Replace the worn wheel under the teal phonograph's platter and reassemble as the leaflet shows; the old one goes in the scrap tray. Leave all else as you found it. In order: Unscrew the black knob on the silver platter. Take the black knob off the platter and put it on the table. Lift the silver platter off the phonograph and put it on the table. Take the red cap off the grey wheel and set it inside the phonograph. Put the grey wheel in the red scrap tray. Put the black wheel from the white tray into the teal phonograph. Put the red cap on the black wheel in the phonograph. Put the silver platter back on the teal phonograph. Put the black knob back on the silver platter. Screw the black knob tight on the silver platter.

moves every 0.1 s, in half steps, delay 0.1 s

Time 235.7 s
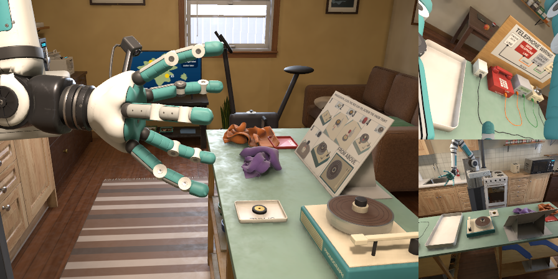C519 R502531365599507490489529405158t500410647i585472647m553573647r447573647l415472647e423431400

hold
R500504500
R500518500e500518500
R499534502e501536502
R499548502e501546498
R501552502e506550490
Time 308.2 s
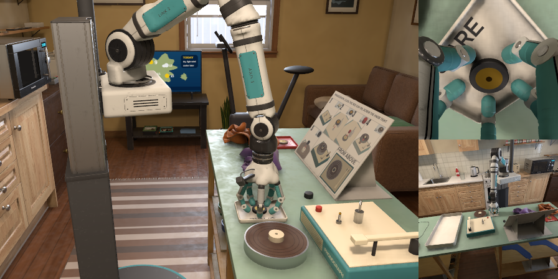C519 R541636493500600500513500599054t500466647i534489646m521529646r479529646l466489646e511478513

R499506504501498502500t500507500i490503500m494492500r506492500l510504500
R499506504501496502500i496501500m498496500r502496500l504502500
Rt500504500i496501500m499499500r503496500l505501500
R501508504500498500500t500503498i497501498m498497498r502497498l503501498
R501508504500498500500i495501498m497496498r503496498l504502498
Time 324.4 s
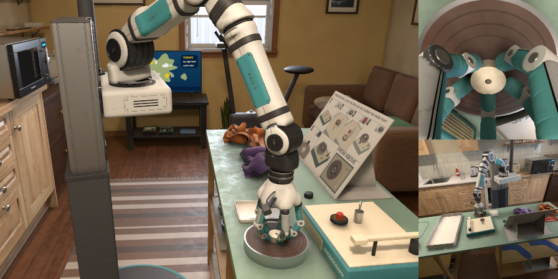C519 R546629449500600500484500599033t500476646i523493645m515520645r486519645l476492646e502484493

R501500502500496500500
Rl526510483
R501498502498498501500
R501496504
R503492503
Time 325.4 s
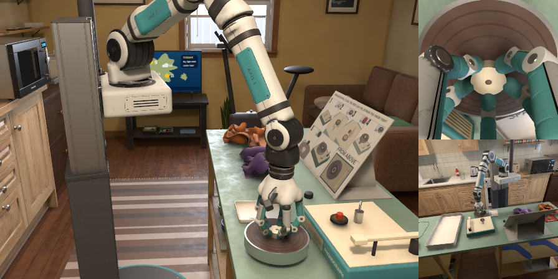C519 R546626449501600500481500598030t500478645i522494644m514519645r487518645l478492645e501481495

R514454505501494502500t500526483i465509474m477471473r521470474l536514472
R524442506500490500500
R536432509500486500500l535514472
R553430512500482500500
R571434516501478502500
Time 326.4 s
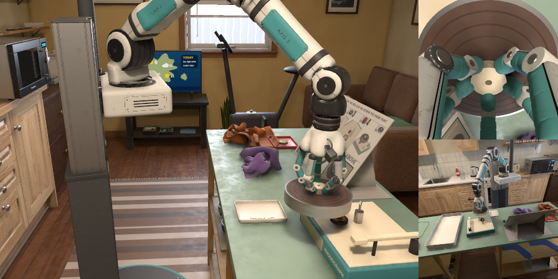C519 R573598454500600500452499588029t500478645i522494644m514519645r487518645l478493645e505476505

R601494520499476498500
R591506520499482498500
R576516518499486498500
R545528512500492500500
R518534505500496500500i465508473l535515472
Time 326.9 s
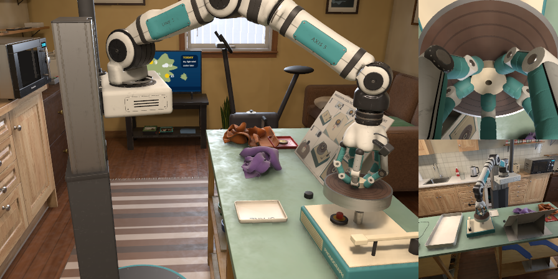C519 R598597458500600501436499576029t500478645i522494644m514519645r487518645l478493645e516492507

R503532503
R501522504
R499510504
hold
hold
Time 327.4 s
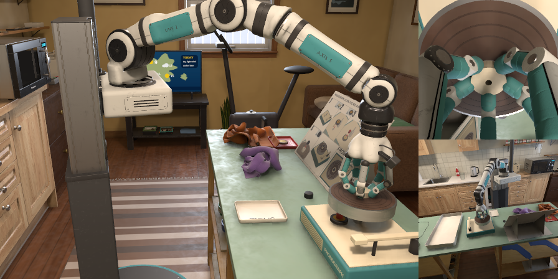C519 R600604459500600501434499575029t500478645i522494644m514519645r487518645l478493645e519498506

R501500502
hold
R501502504i464507473m476472473l534516472
R501506504
R501508504
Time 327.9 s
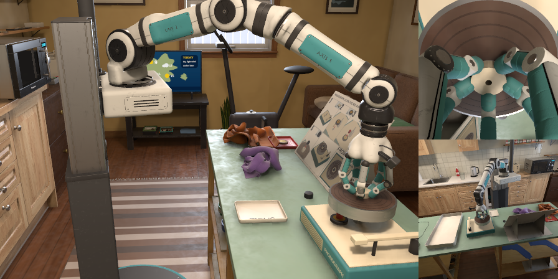C519 R600604458500600501434499575029t500478645i521494644m514519645r487518645l478493645e519499506

R499510504
R499510504
R499510504
R499510504
R499510504
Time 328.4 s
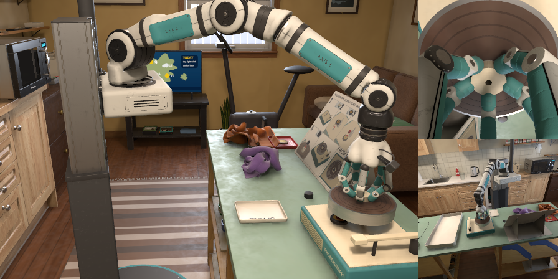C519 R600607459500600501434499575029t500478645i521494644m514519645r487518645l478493645e519500506

R499510504
R501510504
R501510504
R501510504
R499510504
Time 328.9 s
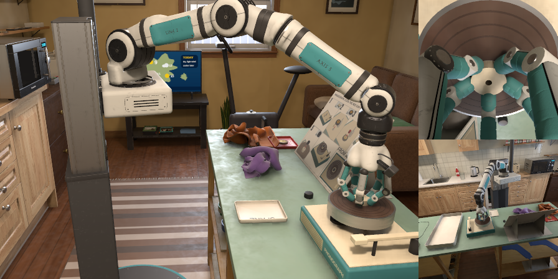C519 R600609459500600501434499575029t500478645i521494644m514519645r487518645l478493645e520502506

R499512504
R501512504
R501510504
R501508504
R501510504
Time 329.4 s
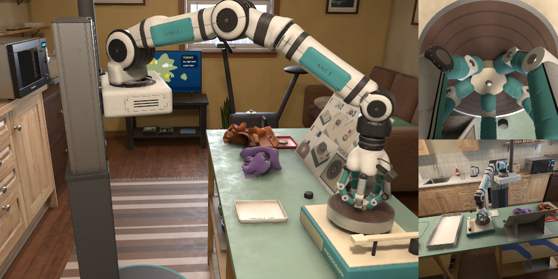C519 R600612459500600501434499575029t500478645i521494644m514519645r487519645l478493645e520504505

R501510504
R499512504
R499510504
Ri464506473m475473473r520469473l534516472
hold
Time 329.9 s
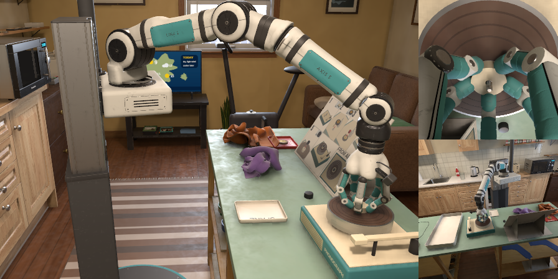C519 R600614459500600501434499575029t500478645i521494644m514519645r487518645l478493645e520505505

hold
R499500504
hold
hold
hold
R499500504
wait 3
R501502504t500518490i473506483m481479483r515477483l526512482
R501504504498498501500t500505497i491501496m494494496r505493496l508504496
Rt500499500i500500501m500500501r500500501l500500501
R501504504500496500500i500499500m500501500r499500500l499500500
R501504504t500499500i500500499r500500499
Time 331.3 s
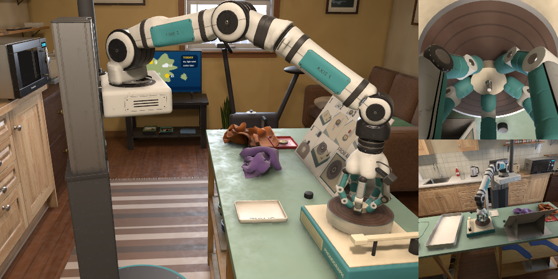C519 R600614459500600500434500575032t500477645i523494645m515520645r486519645l477492646e521505505

R501504504500498500500i500499499m500500499r500500499l499500499
R499500504t500497499i502499499m501502499r499502499l497500499
R499494504t500491500i507496500m504506500r495506500l492498500
R501484504t500488501i513494501m507511501r492511501l487496501
R499478504t500488502i512495502r492510502
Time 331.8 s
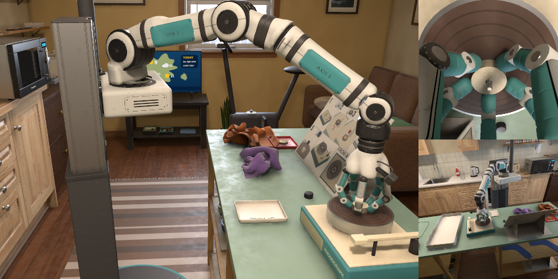C519 R600613459500600500432500573038t500473644i526493644m517522645r484522645l474492645e520504505

R496468516497498497500t500492501
R493462529496496493500
R488472547492494486500
R484488561490492480500l499500500
R480498570489492476500
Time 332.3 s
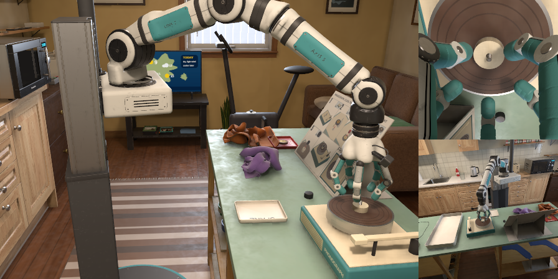C519 R599605464506600497430506571063t500461646i537488646m523532646r477532647l463488646e517491509

R479508574486492473500
R477518581488490472500
R476526592491488475500
R474532594495486489500
R477536596499486504500
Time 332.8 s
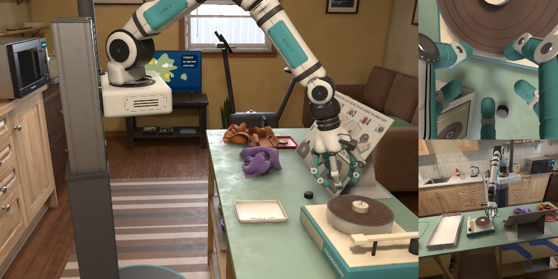C519 R593607484531594489429531563063t500461646i538488646m523532646r477532647l462488646e510473520

R481540590505486517500
R483542581507486527500
R485540573509488531500
R486542568507488533500
R489544559506490528500
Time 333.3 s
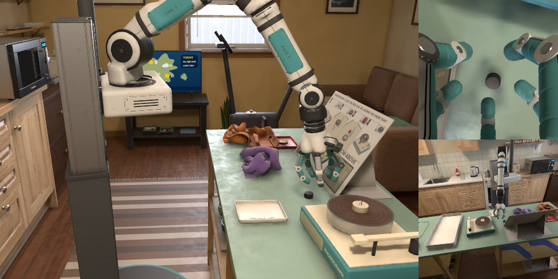C519 R587617506517598496417516554063t500461646i538488646m523532646r477532647l462488646e515477528

R491544550503492520500
R494540537503494512500
R496532522502496506500
R498522509
R501510504
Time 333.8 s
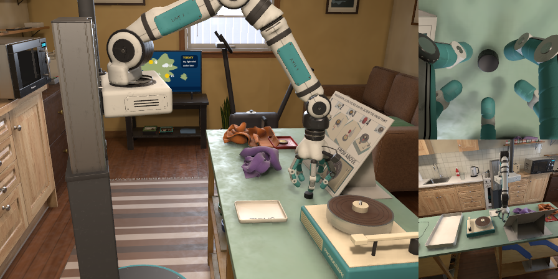C519 R584628518501600500412501548063t500461646i538488646m523532646r477532647l462488646e522486533

hold
hold
R501514504t500501500i499501500m499499500r501498500l501500500
R503524503t500504500i495502500m497496500r503496500l505501500
R502532501t500508500i492503500m495493500r505493500l508502500
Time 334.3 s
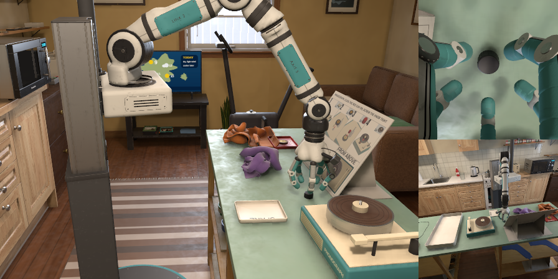C519 R584629518501600500412501548063t500461646i537488646m523532646r477532647l462488646e523487533

R502532501t500510500i490503500m494491500r507491500l510503500
R501526502t500511500i489503500m493491500r507490500l511504500
R502518501t500511501i489503500m493491500r507490500l511504500
R501512502t500511501i489504500m493491500r507491500l511504500
Rt500505500i495502500m497496500r504496500l505501500
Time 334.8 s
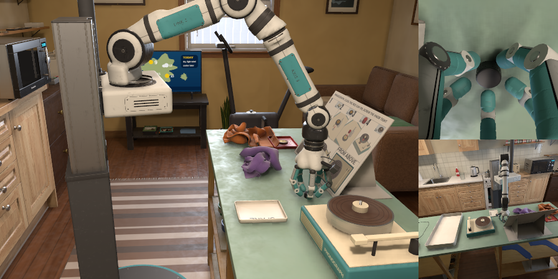C519 R584636518501600500412501548036t500474646i525492647m515521647r485520647l475492647e525492532

R501504504500498500500t500504500i495502500m497496500r503496500l505502500
Rt500504498i496501498m497496498r503496497l504501498
R501504504499498502500t500510496i488504494m493490494r508489493l512504494
R501502504499496502500t500515492i481506489m489484489r512483488l518506489
R503502503500496500500t500515491i480506487m488483487r512483487l519506488
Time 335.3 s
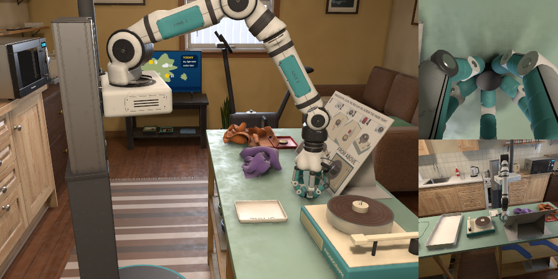C519 R584637518500600500412500547023t500480647i519494647m512516647r489515647l482494646e525493532

R502502501i481506488r512483488l518506489
R501498502t500514492m488484488
R501494502m489484489l517506490
R502488501
R501484498
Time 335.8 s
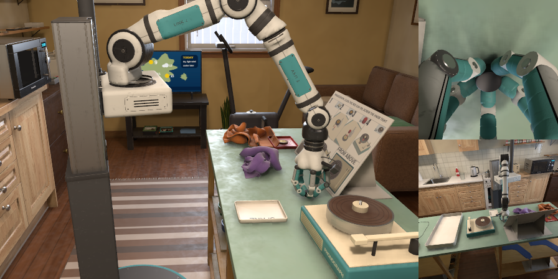C519 R584635518500600500411500545021t500481646i518494646m511516645r489514646l483494645e525492532

R503476489499502496500
R507468479498504492500
R511460464496506487500
R513456451496508478500
R514456444494510472500
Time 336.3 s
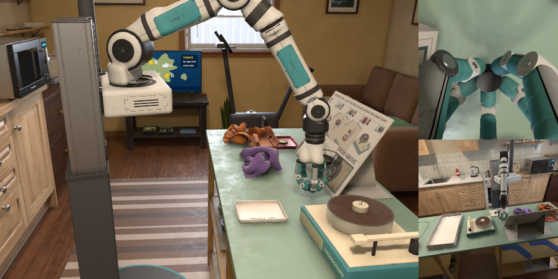C519 R586627513506600499412506548021t500481646i518494646m511516646r489514646l483494645e521485530

R515460442491510469500m490483489l516507489
R517460435490512472500
R521456426492512477500
R523456417495512491500
R526456414499512504500
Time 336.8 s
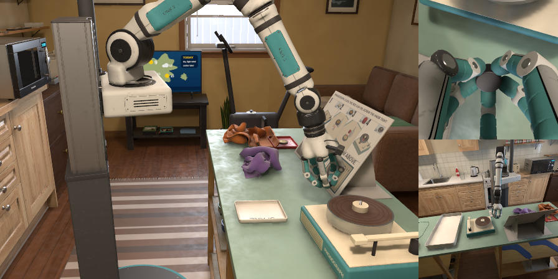C519 R590615494531595491422531555021t500481646i518494646m511516646r490514646l483494645e513475523

R528462420505512519500
R527468424510512528500
R526474428510510530500
R523480431512508528500r511483489l516507491
R518490439511508524500
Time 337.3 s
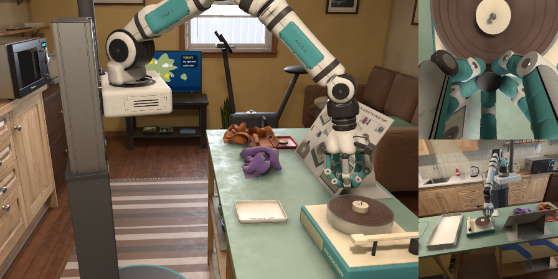C519 R597605472514599494425514564021t500481646i518494646m511516646r490514646l483494645e514482514

R516498446507508517500
R513508463503504510500
R505516480501502504500
R503514495
R501508502
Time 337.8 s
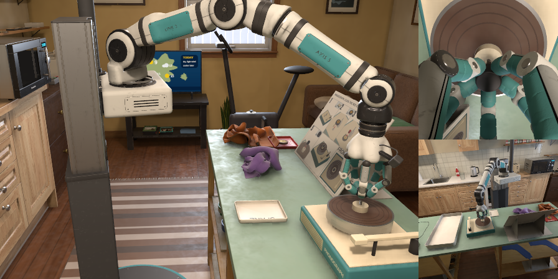C519 R600604459500600500427500568021t500481646i518494646m511516646r490514646l483494645e519498506

R501502504498500501500
hold
Rt500516491i478506486m489481487r512481486l518508488
R501506504t500521487i472508480m485475481r516475480l525510482
R502508506t500522486i471509478m484474479r517475478l526511481
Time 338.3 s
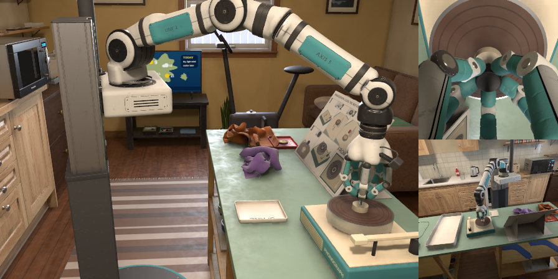C519 R600605458500600500427500569021t500481646i518494646m511516646r490514646l483494645e519499506

R502510506
R499512504r516475479
R499514502i470509477r516474478
R499512502t500523485m484473478l526511481
R501512504
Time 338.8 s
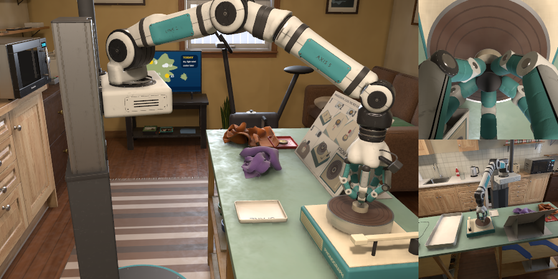C519 R600607459500600500427500569020t500482646i518494646m511515645r490514645l483494645e519500506

R501512504
R501512504
R501510504
R501508504500506500500
R501506504500512500500i469510476m484472477r516473477l527510480
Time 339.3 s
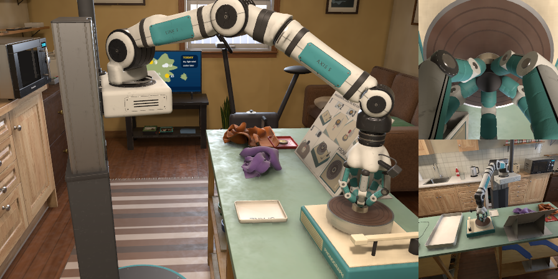C519 R600610459500600500427500569020t500482645i518494645m511516645r490514645l483495645e520502506

R501506504500522500500
R501506504500536500500
R501506504500564500500
R501506504500590500500
R501506504500604500500
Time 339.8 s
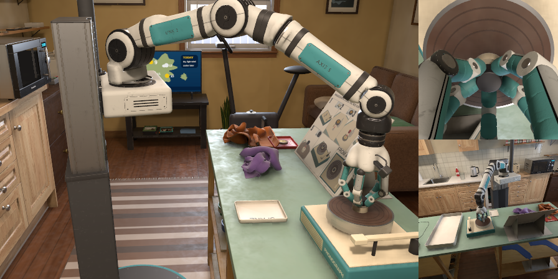C519 R600610459500600500451500587020t500482645i518494645m511515645r491514645l484495645e520502506

R501506504500608500500
R501506504500608500500
R499504504500608500500
R499504504500608500500
R501506504500608500500
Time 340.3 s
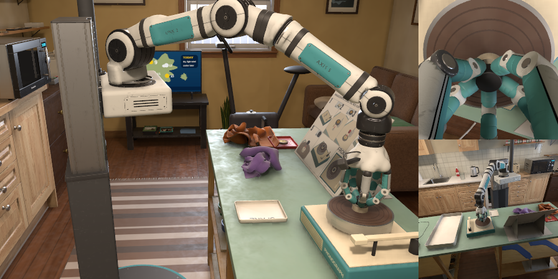C519 R600610458500600500545500589020t500482646i518494645m511515645r490514645l484495645e520502506

R502504506500608500500i469510475m484471477r516472477
R502504506500608500500
R502504506500608500500
R502504506500608500500
R502504506500608500500t501524485i468511475l527511480
